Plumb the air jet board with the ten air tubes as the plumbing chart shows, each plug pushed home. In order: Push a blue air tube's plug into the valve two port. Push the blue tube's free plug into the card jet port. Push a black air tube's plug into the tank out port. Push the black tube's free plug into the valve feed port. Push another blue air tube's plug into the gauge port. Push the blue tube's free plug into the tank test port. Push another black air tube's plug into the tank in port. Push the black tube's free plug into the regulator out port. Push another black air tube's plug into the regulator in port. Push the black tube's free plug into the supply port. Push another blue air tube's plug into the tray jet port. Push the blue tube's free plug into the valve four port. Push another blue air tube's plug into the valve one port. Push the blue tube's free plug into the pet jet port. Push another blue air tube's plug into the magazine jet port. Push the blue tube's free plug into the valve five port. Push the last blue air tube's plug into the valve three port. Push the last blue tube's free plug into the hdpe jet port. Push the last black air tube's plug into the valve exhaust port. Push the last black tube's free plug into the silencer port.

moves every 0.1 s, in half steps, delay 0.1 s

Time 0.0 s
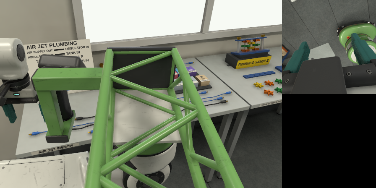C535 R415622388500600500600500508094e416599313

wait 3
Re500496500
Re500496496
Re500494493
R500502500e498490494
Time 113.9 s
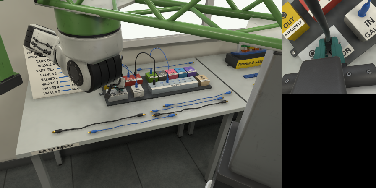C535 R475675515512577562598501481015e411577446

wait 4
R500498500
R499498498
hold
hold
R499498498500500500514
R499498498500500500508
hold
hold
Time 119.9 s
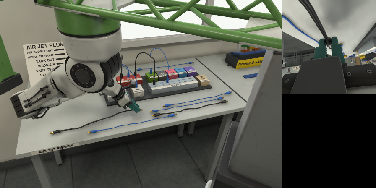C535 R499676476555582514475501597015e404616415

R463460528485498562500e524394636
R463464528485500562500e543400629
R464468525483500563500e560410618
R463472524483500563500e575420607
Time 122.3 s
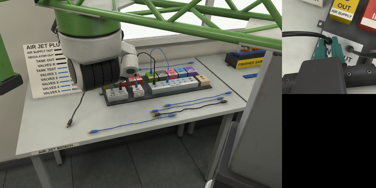C535 R463669512453579541566500575015e432570462

R500500500
R501502502
R501506502
R501508502
R500510500
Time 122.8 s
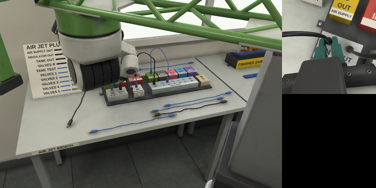C535 R463670512453579541566500575015e432571462

R499512498e500504500
R499512498e500504500
R501512497e504502502
R501514497
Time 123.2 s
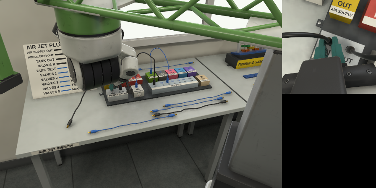C535 R463672512453578541566500575015e433572462

R501514497499500498500
R502514499
R502516499
R502518499
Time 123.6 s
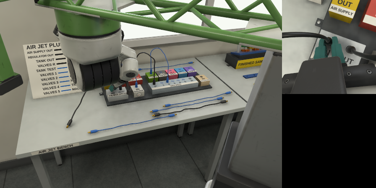C535 R463674512453578541566500575015e434573462

R502516499
R502518499
R502522499
R502522499
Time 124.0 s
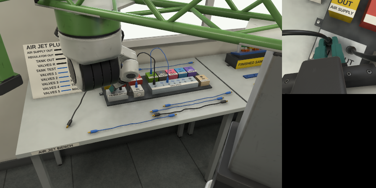C535 R463675513452578541566500575015e434574463

R500500500499500498500
hold
hold
hold
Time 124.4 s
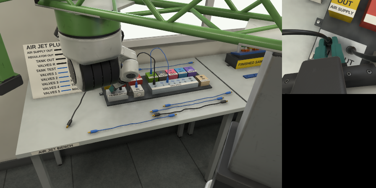C535 R463675513453578541566500575015e434575462

hold
hold
R502498499499500498500
R502496499
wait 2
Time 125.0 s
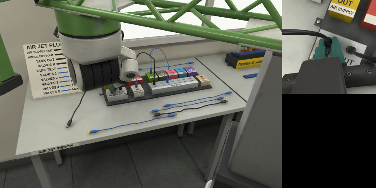C535 R463675513453579541566500575015e433574462

hold
R500498500
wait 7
R500500500500500500514
R500500500500500500508
hold
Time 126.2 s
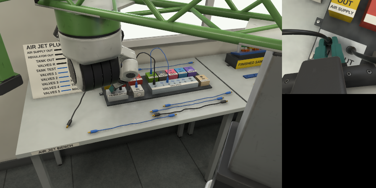C535 R463675513454579541566500575015e433574462

hold
hold
R515488486
R536470468499502498500
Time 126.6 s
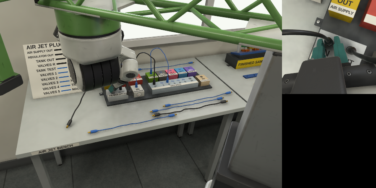C535 R464674512453579541566500575023e433574462

R544460439494512494500e492466498
R534462412488526489500e464452485
R515470393479540482505e433448465
R499480390473548479504e415448447
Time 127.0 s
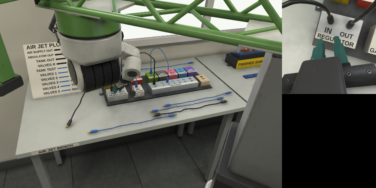C535 R471666495467585541578500563023e426565459

R487492390467554481500e418446441
R484498389466556484505e433448443
R484498392464556487500e446446449
R480498394462556489500e455450451
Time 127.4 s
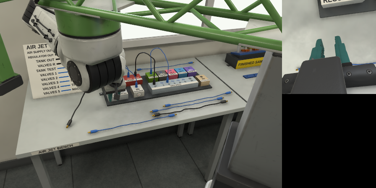C535 R469665472491596527596501528027e412554447

R466502408461554494500e458460453
R448502429463554497500e469460458
R431500454464552499503e475462461
R414498476466548503500e463488452
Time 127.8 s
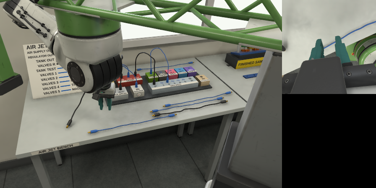C535 R459665457499600502599501489031e406546439

R403500488470544505500e443526436
R394508489474540507500e435550427
R387516486477536508500e442562428
R385520490483526506500e449556426
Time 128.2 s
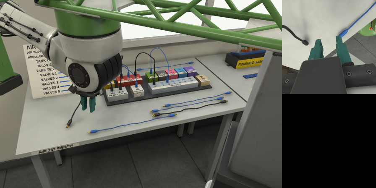C535 R437667454493598484592500461031e394554424

R392522490489518505504e460548433
R415532485493512504500e473546446
R444536483496508505500e479552456
R471522488e488536474
